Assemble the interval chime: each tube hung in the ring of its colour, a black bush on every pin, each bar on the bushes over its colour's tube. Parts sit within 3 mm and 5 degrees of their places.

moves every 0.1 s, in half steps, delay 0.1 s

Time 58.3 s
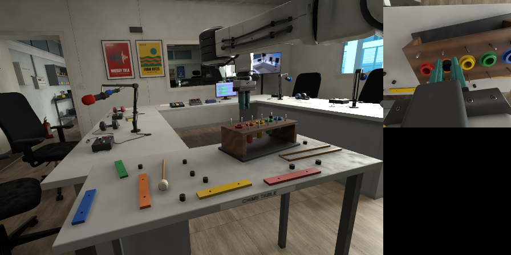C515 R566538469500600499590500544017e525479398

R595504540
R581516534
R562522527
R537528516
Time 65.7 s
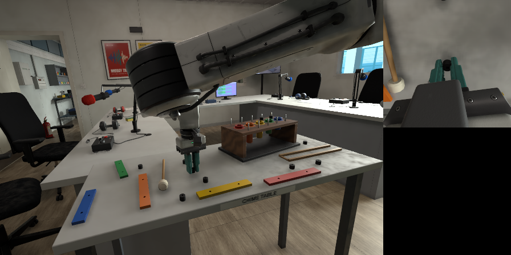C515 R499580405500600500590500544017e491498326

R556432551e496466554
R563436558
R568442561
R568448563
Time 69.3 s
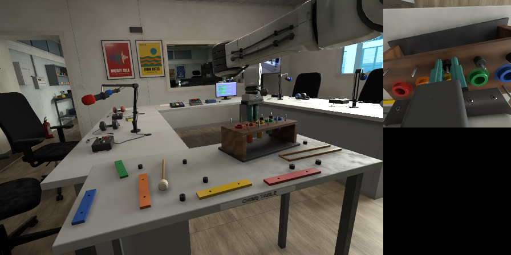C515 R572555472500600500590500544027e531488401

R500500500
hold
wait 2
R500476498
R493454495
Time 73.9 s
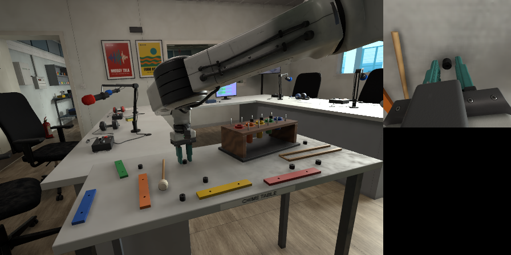C515 R489585429500600500590500544032e496504350

R500502500
R500500500
hold
hold
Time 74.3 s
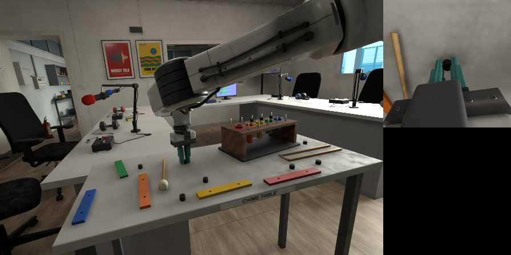C515 R489585429500600500590500544017e496504350

hold
R504478501
R509456504
R525432514
R543420525e494458513
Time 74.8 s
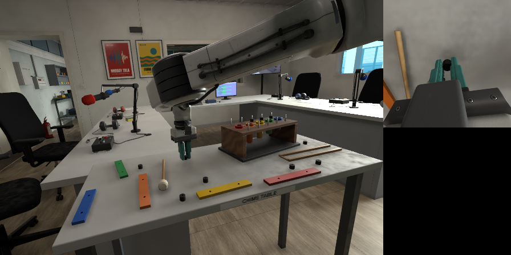C515 R491577431500600500590500544017e495500350

R561420532e498456525
R570428536e505462536
R577436541e510466543
R581442542e515472550
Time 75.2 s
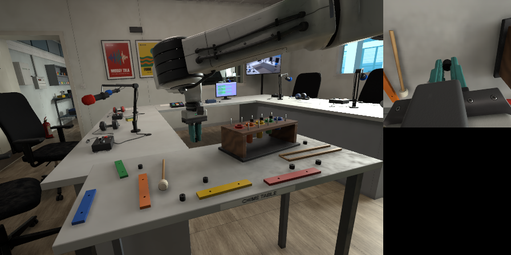C515 R506561438500600500590500544017e496491357

R583446544e520476553
R584450546e525476558
R586454547e530476562
R588456547e534478561
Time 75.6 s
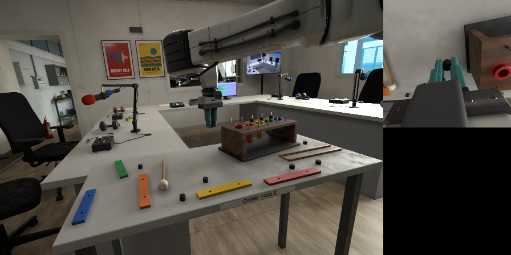C515 R524550448500600500590500544017e501486369

R590458547e537482560
R590462547e542478561
R590468547
R588474547
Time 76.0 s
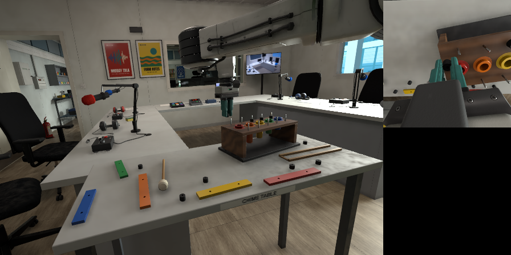C515 R541543457500600500590500544017e508482380

R577490543
R563508533
R540518519
R518520509
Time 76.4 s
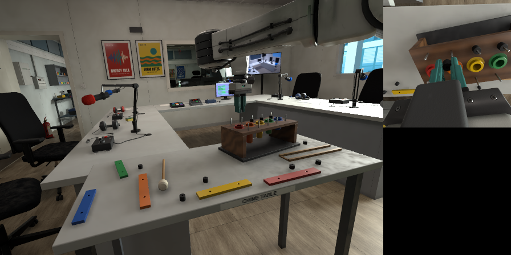C515 R557542466500600500590500544017e518482392

R505514503e505504503
Re500494500
hold
hold
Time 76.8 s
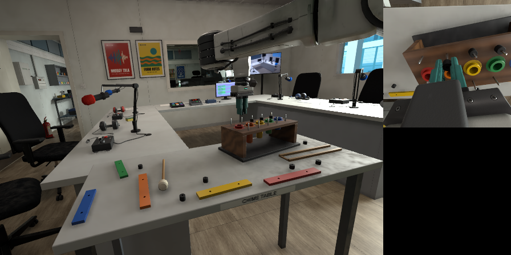C515 R558544467500600500590500544017e520483393

R500504498
R502510498
R500518498
R500524500
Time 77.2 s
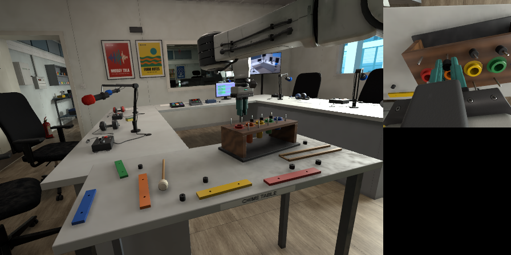C515 R558546466500600500590500544017e520483393

R500530500
R500532500
R500528500
R502520500500500500515
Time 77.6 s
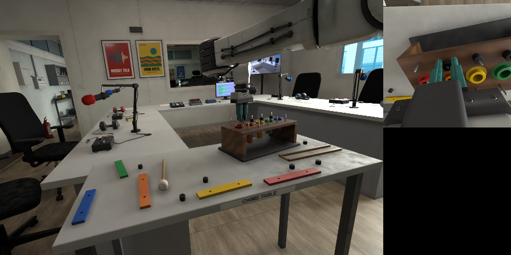C515 R558553466500600500590500544017e521488393

R502510500
R500504500
hold
hold
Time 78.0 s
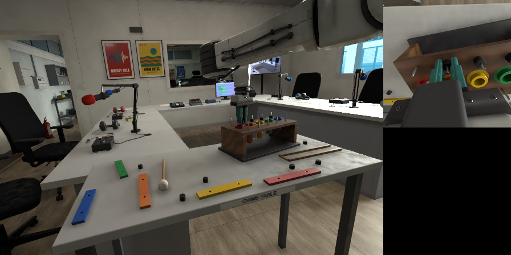C515 R558555466500600500590500544021e521489393

hold
hold
hold
hold
R500478498
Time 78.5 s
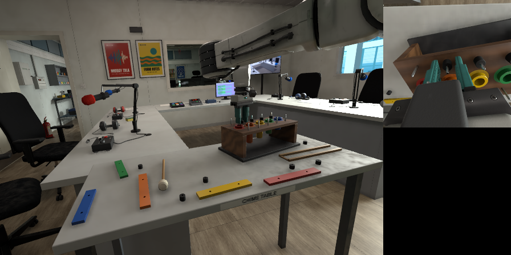C515 R558555466500600500590500544032e521489393

R497458492
R483444475e471470477
R467446453e454466460
R455464431e440478440
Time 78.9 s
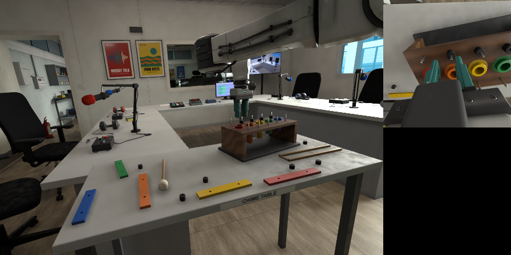C515 R554544461500600500590500544032e515483388

R446486418e436492426
R441504411e436502416
R441514409e441510411
R441522411e446514406
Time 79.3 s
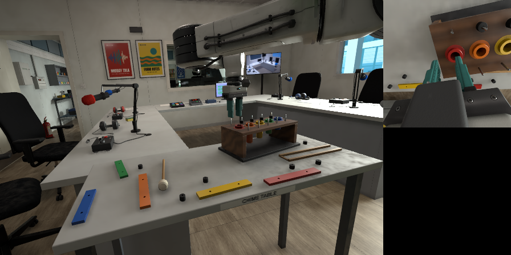C515 R542544442500600500590500544032e501483370

R443526413e455512409
R443528413
R443530413
R444532415
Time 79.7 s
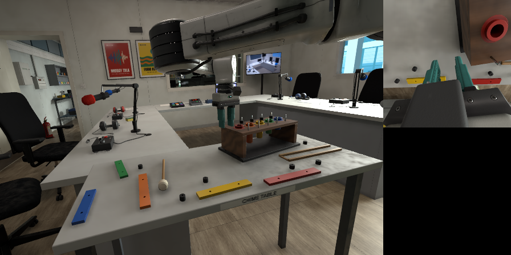C515 R530550423500600500590500544032e493486350

R444536415e480516404
R444540417e484510401
R446544418e491512404
R449550422500500500500
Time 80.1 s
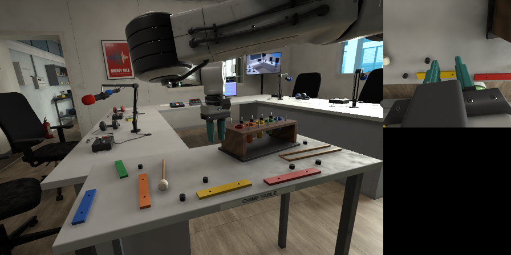C515 R518559405500600500590500544032e489490328

R452554427
R463556442
R474554460
R486544478
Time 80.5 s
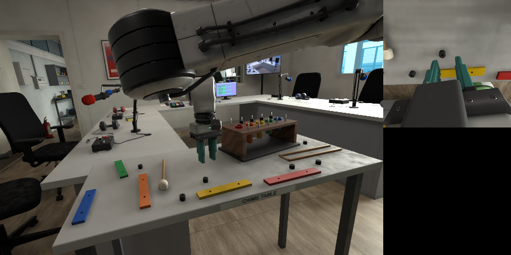C515 R509571392500600500590500544032e491496314

R492530489
R497514496
R500504500
hold
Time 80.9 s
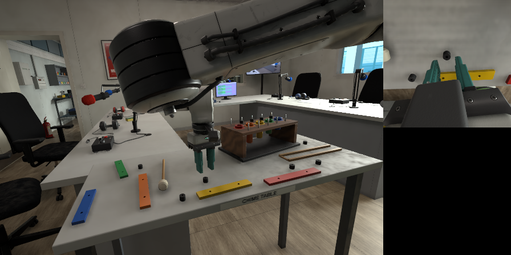C515 R508575391500600500590500544032e491498312

hold
R500506498e500498502
R500518498e500502502
R500528500
R500534500
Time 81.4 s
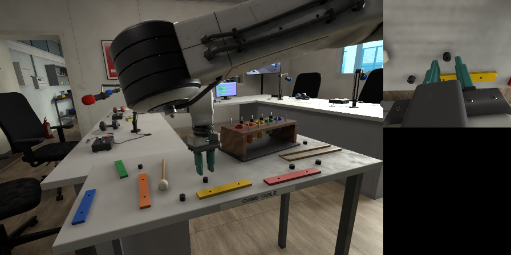C515 R508579391500600500590500544032e492499313

R500530500
R500524500500500500468
R500516500
R500512500
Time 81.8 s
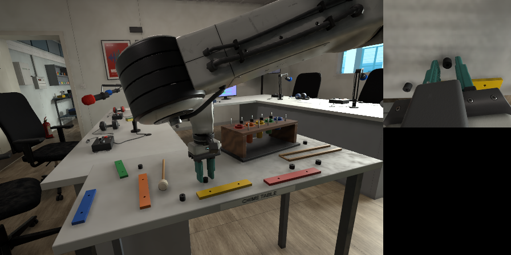C515 R508584391500600500590500544032e492503313

hold
hold
hold
hold
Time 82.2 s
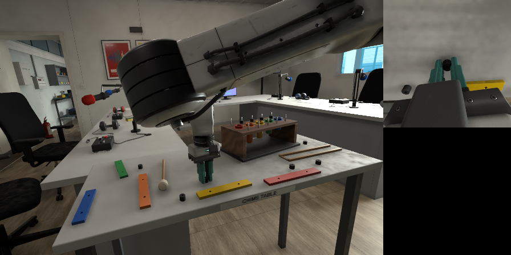C515 R508585391500600500590500544017e493503313

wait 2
R504478501
R509454506
R524434520
R539422534e487458539
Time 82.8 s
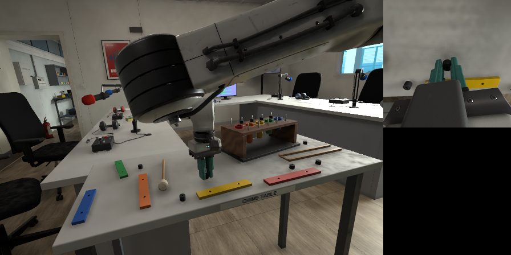C515 R510579392500600500590500544017e491499315

R553420543
R562426550
R569436556
R572442560e504480589
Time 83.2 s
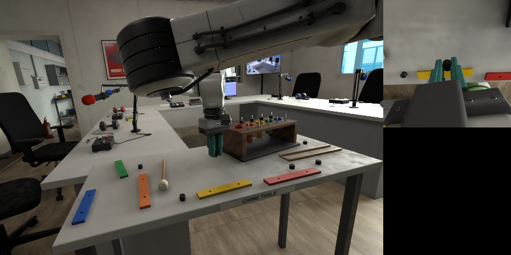C515 R520564400500600500590500544017e490493325

R574448560e509478592
R574452562e515480595
R577454563e522478598
R579458563
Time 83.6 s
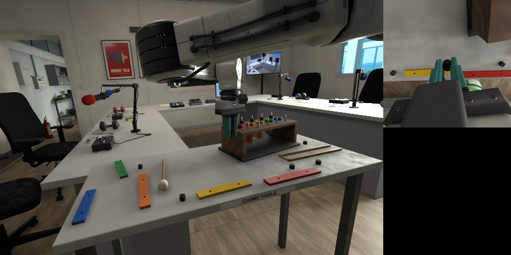C515 R538551416500600500590500544017e493488350

R579460565
R579462567
R579468567e548482593
R579476565e550482586
